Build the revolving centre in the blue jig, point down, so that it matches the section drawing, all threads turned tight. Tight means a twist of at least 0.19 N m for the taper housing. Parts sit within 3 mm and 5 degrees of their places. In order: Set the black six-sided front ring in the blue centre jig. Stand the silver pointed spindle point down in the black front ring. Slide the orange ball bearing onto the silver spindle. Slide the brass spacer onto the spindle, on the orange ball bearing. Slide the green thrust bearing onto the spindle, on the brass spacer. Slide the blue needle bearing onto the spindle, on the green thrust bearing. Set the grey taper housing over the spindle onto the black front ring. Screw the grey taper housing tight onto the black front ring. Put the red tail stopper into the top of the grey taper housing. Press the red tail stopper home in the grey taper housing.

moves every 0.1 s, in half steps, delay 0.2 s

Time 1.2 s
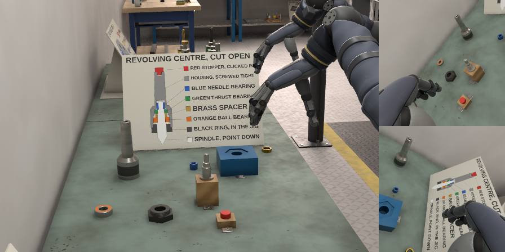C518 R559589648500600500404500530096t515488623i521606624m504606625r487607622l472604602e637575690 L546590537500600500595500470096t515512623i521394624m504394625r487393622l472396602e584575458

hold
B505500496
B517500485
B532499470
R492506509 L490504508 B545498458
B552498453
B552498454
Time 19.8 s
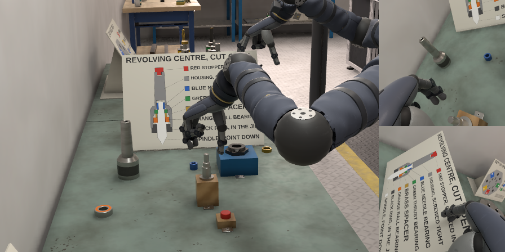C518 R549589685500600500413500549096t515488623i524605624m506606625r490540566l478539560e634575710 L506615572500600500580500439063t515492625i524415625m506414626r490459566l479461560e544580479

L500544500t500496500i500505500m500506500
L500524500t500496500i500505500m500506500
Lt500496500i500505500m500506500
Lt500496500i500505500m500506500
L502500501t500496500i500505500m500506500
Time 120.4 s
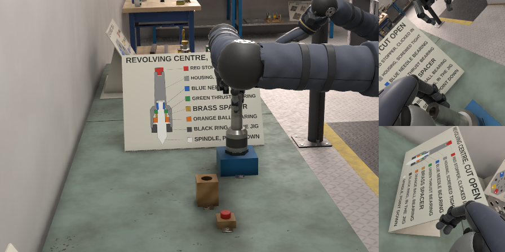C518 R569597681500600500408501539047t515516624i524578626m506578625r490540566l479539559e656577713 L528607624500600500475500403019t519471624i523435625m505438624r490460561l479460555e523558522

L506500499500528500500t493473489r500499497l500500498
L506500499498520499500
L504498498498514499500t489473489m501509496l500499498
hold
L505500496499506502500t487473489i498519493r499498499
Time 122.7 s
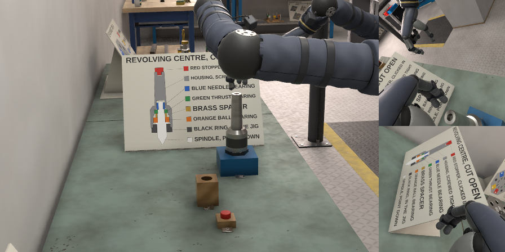C518 R570597681500600500408500539047t515516624i524578626m506578625r490540566l479539559e655577713 L528589620500600500446500416049t518484625i524421626m506419625r490460561l479460556e523553524

L488536426498464499500t499500500r500500502
L489540424500464500500r500500502l500500502
L488542423500464500500r500500502e537516411
L489542422500464500500r500500502e543512418
L489542422500464500500l501500501e548516417
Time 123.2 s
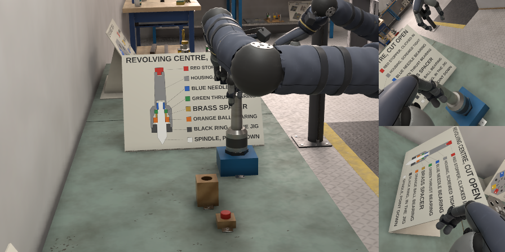C518 R569597681500600500408501539047t515516624i524578626m506578625r490540566l479539559e656577713 L524596602500600500476500403050t515486624i523421626m506421625r490460564l478461558e529556501

L489542422500464500500e552520422
L488542423500466500500
L488542423500466500500
L488542423498464499500
L489542422498464499500
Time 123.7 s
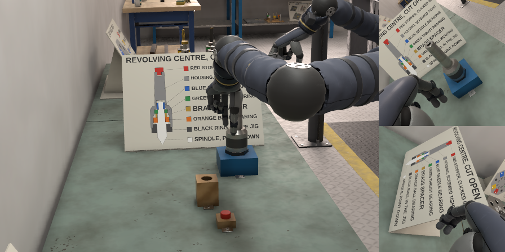C518 R570597681500600500408501539047t515516624i524578626m506578625r490540566l479539559e656577713 L521608580500600501510501401050t515485624i523421626m506421625r490460566l479461560e542561479

L489542422500464500500
L489542422499464502500
L488540423499464502500
L488540426500466500500e563508466
L490540437498468499500e552508475
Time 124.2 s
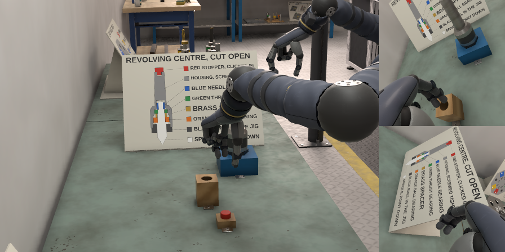C518 R569597681500600500408501539047t515516624i524578626m506578625r490540566l479539559e656577713 L518618561500600501540500408050t515485624i523421626m506421625r490460566l479461560e560564464

L492540453498472499500e535504485
L495542472500480500500e519500494
L499542484500488500500e506502499
L499526494
hold
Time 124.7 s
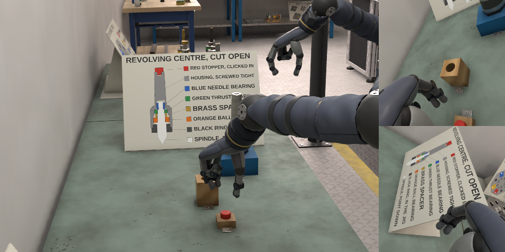C518 R569597681500600500408500539047t515516624i524578626m506578625r490540566l479539559e655577713 L516631544500600500566500425050t515485624i523421626m506421625r490460566l479461560e571566458

hold
hold
L500518500t500495500i500506499m500505500
L501538498
L501544498i500506499
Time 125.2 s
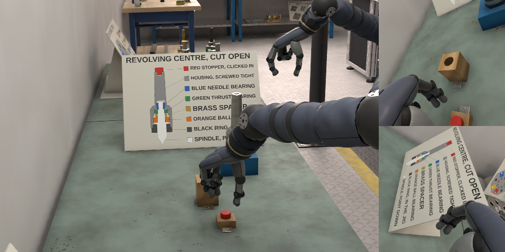C518 R570597681500600500408500539047t515516624i524578626m506578625r490540566l479539559e656577713 L515634543500600500568500426050t515485624i523421626m506421625r490460566l479461560e571566458

L500538500t500496500i500504500m500504500
L500524500i500504500m500504500
Lt499497500m500504500
Lt499496500i500504500m500504500
Li500504500m500504500
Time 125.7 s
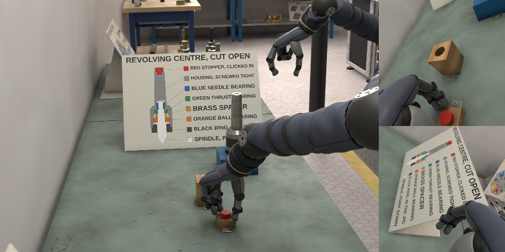C518 R569597681500600500408501539047t515516624i524578626m506578625r490540566l479539559e656577713 L516644543500600500567500426035t516479624i523430625m506428625r490460566l479461560e568566460

Lt500496500i500504500m500504500
Lt500501500i500504500m500504500
Li500504500m500504500
Li500504500m500504500
Li500504500m500504500
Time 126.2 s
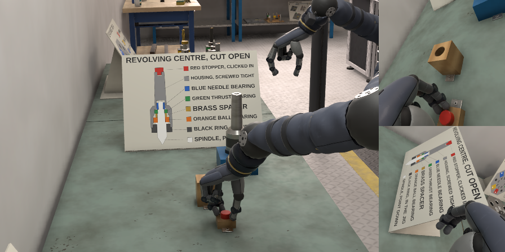C518 R569597681500600500408501539047t515516624i524578626m506578625r490540566l479539559e656577713 L516644543500600500568500426026t515476624i523435625m506434625r490460566l479461560e568566459

Li500504500m500504500
Li500499500m500504500
Li500499500m500505500
Lt501497500i500501500m500501500
L501496498t501492499i500504499m500502499r500500499l500500499
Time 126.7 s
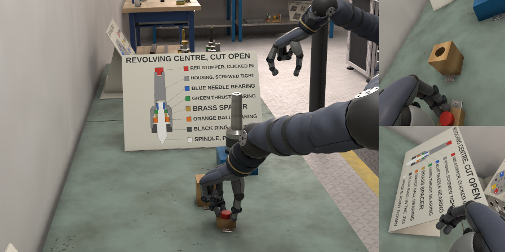C518 R569597681500600500408501539047t515516624i524578626m506578625r490540566l479539559e656577713 L515643543500600500568500426024t515478624i524438625m506440625r490460566l479461560e568566460

L500476500t501488498i499506499m500504498r500500497l500500497
L502452504t501489497i499506498l501500497
L503430517t500492498i499506499m500504498r500500497
L506420533m500505498r500500497l501499498
L509424557500502500500l500500498
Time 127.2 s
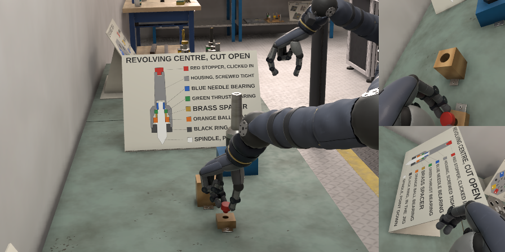C518 R569597681500600500408501539047t515516624i524578626m506578625r490540566l479539559e656577713 L516636543500600500568500426016t515472624i523441625m506441625r490460563l479461557e570566459

L511436578500506500500t501491498r500500497l500500498
L512444591500508500500t501490498i499505498r500499497l500500498
L514448595498506499500l500499498
Re500498500 L516450599500506500500r500499498l500499498e414480567
L516450599500506500500
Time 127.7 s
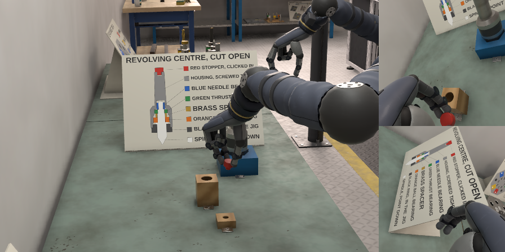C518 R569597681500600500408500539047t515516624i524578626m506578625r490540566l479539559e655577713 L518618562500600500565500424016t515472624i523442625m507442625r490460559l479460554e559565465

L516450596500506500500t502490498m499505498r500499498l500499498
L516452596500506500500
L515452598502506501500
L515450598502506501500r500499499
L516450596500506500500e457458597
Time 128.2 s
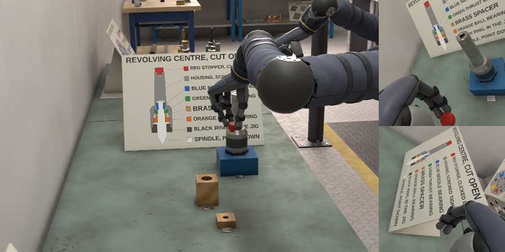C518 R569597681500600500408500539047t515516624i524578626m506578625r490540566l479539559e656577713 L522606586500600500561500421016t515472624i523442625m506442625r490459557l478459551e537559486

L516450596500506500500
L516450596502506501500
L515456591502506501500
L511476568500504500500
L507496542500504500500
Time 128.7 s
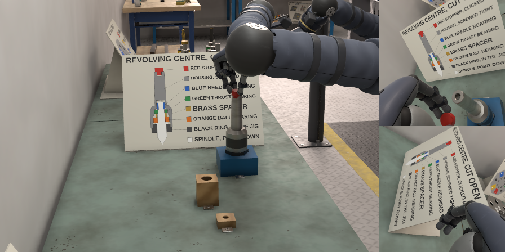C518 R570597681500600500408500539047t515516624i524578626m506578625r490540566l479539559e656577713 L526592613500600500556500417016t516472624i523441625m506442625r490458556l478459551e526549513

L503504519
L500502503503500500500
L500502497
hold
hold
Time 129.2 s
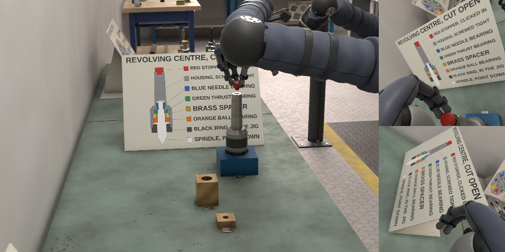C518 R569597681500600500408500539047t515516624i524578626m506578625r490540566l479539559e656577713 L528590624500600500554500416016t516472624i523441625m506442625r490458556l478459551e524547524

hold
L499498502492500497500t500490497m500504498r499499500
L498494503486500493500
L495492507481500489500
L494492508479500488500
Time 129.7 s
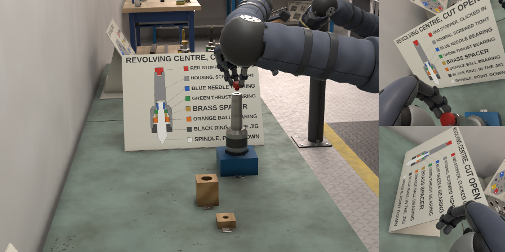C518 R569597681500600500408500539047t515516624i524578626m506578625r490540566l479539559e656577713 L528590624502600497554496416016t515472624i523441625m506442625r490457556l478459551e524547525

L498496506484500491500e503484531
L500502503490500493500
hold
hold
hold
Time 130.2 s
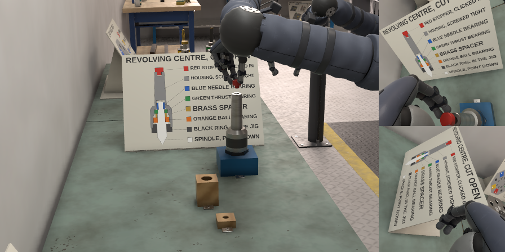C518 R570597681500600500408500539047t515516624i524578626m506578625r490540566l479539559e656577713 L528589625510598483553480418016t515472624i523442625m506442625r489457556l478459551e524543533

hold
L500508500500500503500
L500514497502500504500
L500516497502500504500
L498516499
L500516500
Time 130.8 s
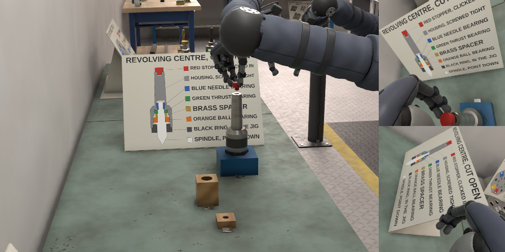C518 R570597681500600500408501539047t515516624i524578626m506578625r490540566l479539559e656577713 L528590625509598484553481417016t515472624i523442625m506442625r489457556l478459551e524544532

L500514500
hold
hold
hold
Lt501495499i500503499m500502499
